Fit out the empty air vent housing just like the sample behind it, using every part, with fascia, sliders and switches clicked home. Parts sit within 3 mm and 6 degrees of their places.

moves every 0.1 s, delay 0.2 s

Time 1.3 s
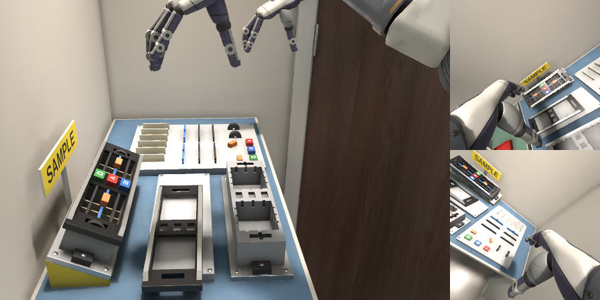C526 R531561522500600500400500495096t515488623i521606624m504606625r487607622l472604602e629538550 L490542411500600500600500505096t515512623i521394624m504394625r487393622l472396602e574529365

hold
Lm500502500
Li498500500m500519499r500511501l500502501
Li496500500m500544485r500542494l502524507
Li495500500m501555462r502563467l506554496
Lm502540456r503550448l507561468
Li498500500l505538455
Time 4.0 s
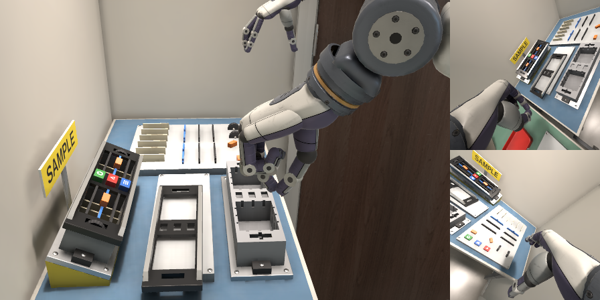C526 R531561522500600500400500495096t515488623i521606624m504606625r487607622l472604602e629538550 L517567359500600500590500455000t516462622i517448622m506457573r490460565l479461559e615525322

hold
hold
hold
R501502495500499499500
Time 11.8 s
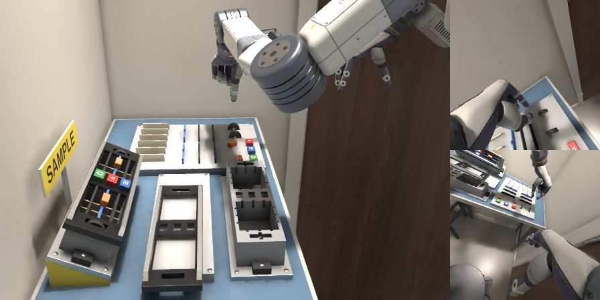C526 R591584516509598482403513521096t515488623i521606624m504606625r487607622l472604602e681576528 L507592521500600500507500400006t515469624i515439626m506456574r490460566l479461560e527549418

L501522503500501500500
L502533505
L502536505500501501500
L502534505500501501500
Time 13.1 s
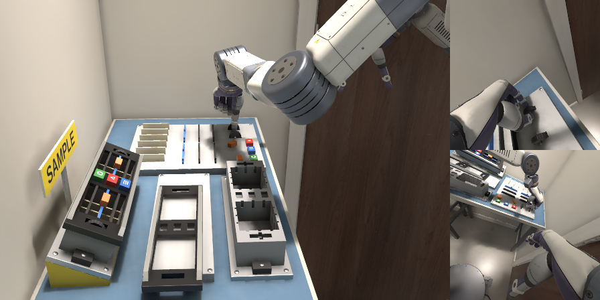C526 R591584516510598482403513521096t515488623i521606624m504606625r487607622l472604602e681576528 L508614524500600500505500400006t515469624i515439626m506456574r490460566l479461560e532556423

Lt500495500i501507500
Lt500496498i501506498
Lt501491496i502510495m500500497r500500498l500500498
Lt501486494i502513494r500500497
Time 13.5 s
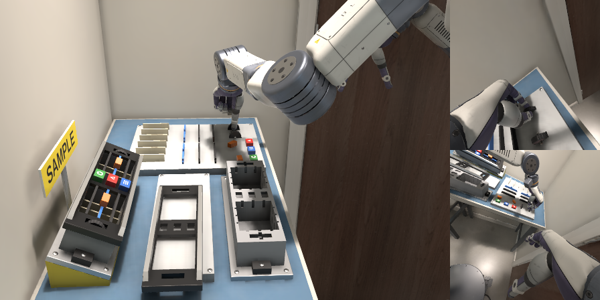C526 R591584516510598482403513521096t515488623i521606624m504606625r487607622l472604602e681576528 L508614524500600500505500400000t515464625i516444627m506456574r490460566l479461560e532556423

Lm500500497l501500497
Lt501487496m500500497r500500497
Lt501488496m500500497r500500497l501499498
Lm500500497r500500497l500500498
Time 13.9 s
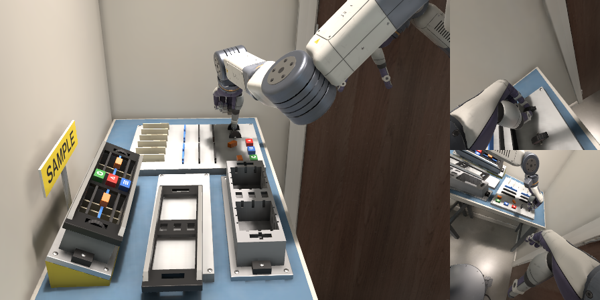C526 R591584516510598482403513521096t515488623i521606624m504606625r487607622l472604602e681576528 L508614524500600500505500400000t515463624i517445626m506456571r490460564l479461557e532556423

hold
L500496500m500500497r500500497l500500498
L500488500
L500480499m500500497r500499498l500499498
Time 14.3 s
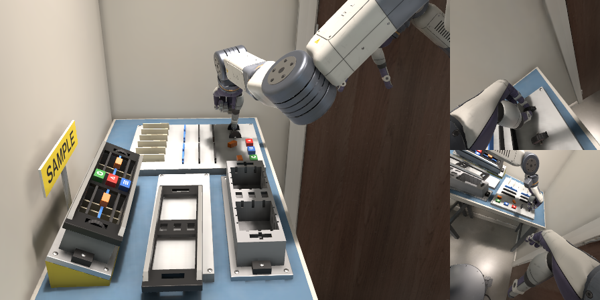C526 R591584516510598482403513521096t515488623i521606624m504606625r487607622l472604602e681576528 L508614524500600500505500400000t515463624i516445626m506456567r491460560l479461555e532556423

L500476497
L501476493
L501479487t502488496m500499498r499499499l500499499
L501484483
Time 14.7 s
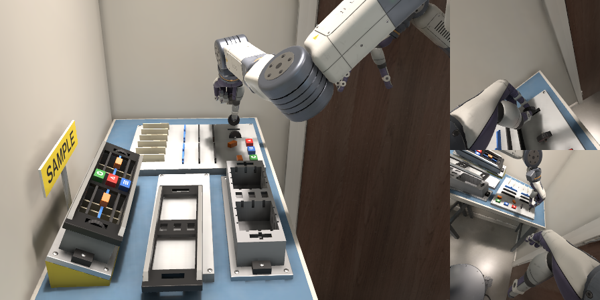C526 R591584516510598482403513521096t515488623i521606624m504606625r487607622l472604602e681576528 L508606523500600500505500400000t515463624i516445626m506456564r491460558l479460552e531554421

L501490480
L501495484r500499499l500499499
L501499491
hold
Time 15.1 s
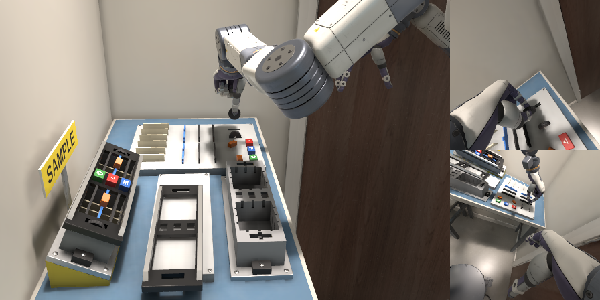C526 R591584516510598482403513521096t515488623i521606624m504606625r487607622l472604602e681576528 L509600517500600500505500400000t515463624i516445626m506455563r490459557l478459552e529550414

Lr500498499
hold
L500500499
L501499490
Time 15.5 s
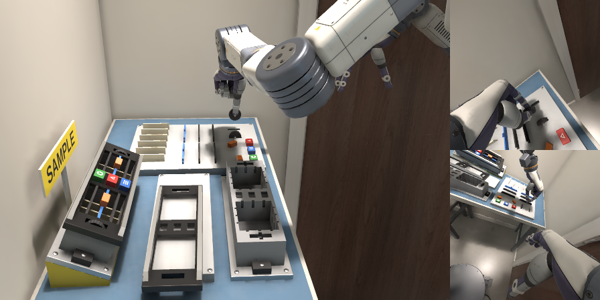C526 R591584516510598482403513521096t515488623i521606624m504606625r487607622l472604602e681576528 L509600515500600500505500400000t515463624i516445626m506455563r490457556l478458551e529549412

L501498479501499500500
L502497466
L503496456
L503496448
